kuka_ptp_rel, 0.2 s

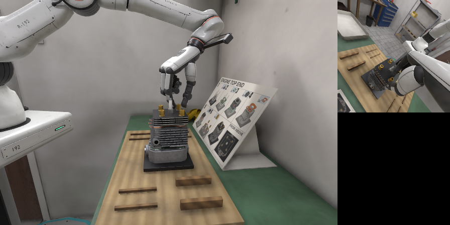R joints -24 49 56 -133 -143 42, 609 186 1006, 0 0 -100, -79 -61 0, 9, tips 22 45 176, 22 88 178, 9 62 105, -14 57 94, -30 56 84. Torso joints 548. Base. Camera 686 -410 1144, -18 94 -28, 98 18 -1

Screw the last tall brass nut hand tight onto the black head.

GRIP(4.1)
SET_thumb({thumb_x -0.2, thumb_y 3.9, thumb_z 0.0})
SET_index({index_x 0.5, index_y -3.5, index_z 0.1})
